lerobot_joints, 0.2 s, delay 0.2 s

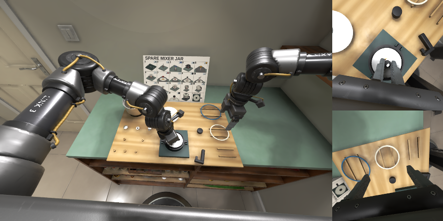R joints 108 36 -116 111 -71 9 72, 496 -267 144, 0 0 -100, -100 -1 0, 96. L joints 91 8 -106 118 -60 -22 133, 417 -22 79, 17 -32 -93, -89 -46 0, 17. Torso joints 808. Base. Camera 128 4 620, 65 3 -76, 5 -100 0
{"right_j1.pos": 108.1, "right_j2.pos": 36.1, "right_j3.pos": -115.9, "right_j4.pos": 110.7, "right_j5.pos": -70.9, "right_j6.pos": 8.6, "right_j7.pos": 72.3, "right_grip.pos": 87, "left_j1.pos": 91.0, "left_j2.pos": 7.6, "left_j3.pos": -106.3, "left_j4.pos": 118.0, "left_j5.pos": -59.8, "left_j6.pos": -21.6, "left_j7.pos": 133.1, "left_grip.pos": 15, "t1.pos": 807.7, "forward.pos": 0.0, "left.pos": 0.0, "turn_left.pos": 0.0}

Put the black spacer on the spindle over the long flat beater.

{"right_j1.pos": 108.1, "right_j2.pos": 36.1, "right_j3.pos": -115.9, "right_j4.pos": 110.7, "right_j5.pos": -70.9, "right_j6.pos": 8.6, "right_j7.pos": 72.4, "right_grip.pos": 87, "left_j1.pos": 91.0, "left_j2.pos": 7.6, "left_j3.pos": -106.3, "left_j4.pos": 117.9, "left_j5.pos": -59.8, "left_j6.pos": -21.6, "left_j7.pos": 133.0, "left_grip.pos": 25, "t1.pos": 807.7, "forward.pos": 0.0, "left.pos": 0.0, "turn_left.pos": 0.0}
